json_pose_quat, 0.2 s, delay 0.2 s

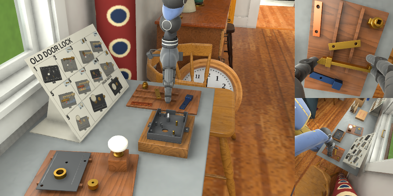R 633 -363 45, -1 -2 -100, -13 -99 2, 121, tips 0 -74 177, 15 65 179, -15 76 177. Base. Camera 760 706 580, -4 -88 -47, -100 4 0
{"arm": {"position": [0.633, -0.363, 0.045], "rotation": [0.011, 0.998, -0.063, -0.003], "gripper": 0.121, "thumb": [0.000, -0.074, 0.177], "index": [0.015, 0.065, 0.179], "middle": [-0.015, 0.076, 0.177]}, "base": [0.000, 0.000, 0.000]}

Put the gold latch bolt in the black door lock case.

{"arm": {"position": [0.633, -0.362, 0.067], "rotation": [0.011, 0.998, -0.063, -0.004], "gripper": 0.106, "thumb": [0.000, -0.065, 0.178], "middle": [-0.015, 0.063, 0.179]}}
